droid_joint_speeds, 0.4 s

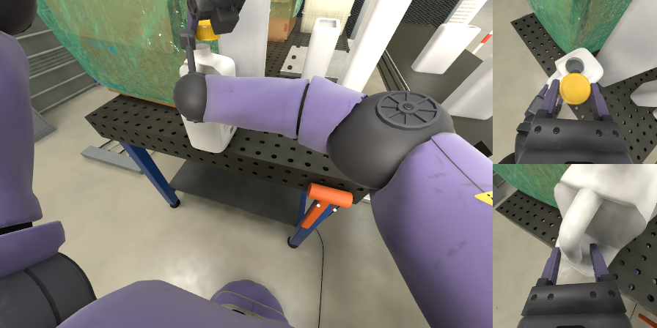R joints 107 -20 -100 64 -131 48 -108, 441 255 162, 69 52 -50, 60 -80 0, 45. L joints 139 30 -112 86 -107 100 92, 472 213 302, 52 60 -61, 75 -66 0, 46. Torso joints 312. Camera 127 26 378, 60 19 -77, 31 -95 0

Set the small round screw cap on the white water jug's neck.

[-0.07, -0.11, -0.03, -0.27, 0.05, -0.11, -0.13, 0.33, 0.00, 0.00, 0.00, 0.00, 0.00, 0.00, 0.00, 0.46, 0.000]
